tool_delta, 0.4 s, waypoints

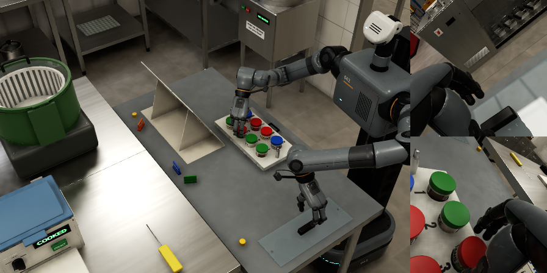R 116 1279 1414, -1 100 1, -33 0 -94, 57, tips 17 9 124, 27 83 124, 6 83 125, -13 40 65. L 319 1264 939, -1 100 0, -55 0 83, 50, tips 16 -13 123, 27 -80 125, 6 -80 125, -13 -40 66. Base. Camera 1349, -2 68 73, 100 3 0

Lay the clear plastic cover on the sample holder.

R487487448500501500501t500500500i500500500m500500500r500500502 L500500500500500500501t500500500i500500500m500500500r500500499 B500500500
